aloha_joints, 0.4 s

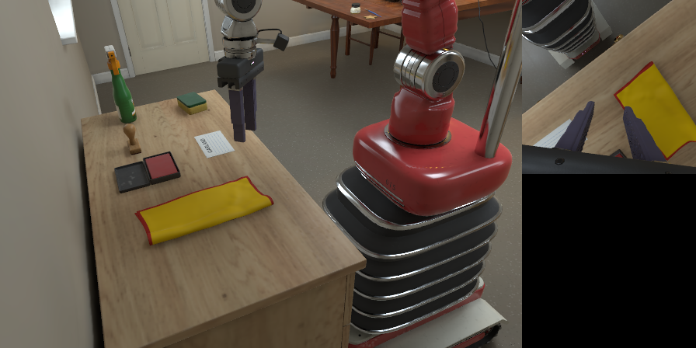R joints 1 10 108 2 59 43, 517 0 978, 5 3 -100, 70 71 6, 50. Camera 769 758 1399, -29 -78 -56, -92 39 -6
[0.018, 0.180, 1.878, 0.038, 1.038, 0.744, 0.39]

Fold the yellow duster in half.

[0.032, 0.158, 1.871, 0.065, 1.056, 0.719, 0.39]
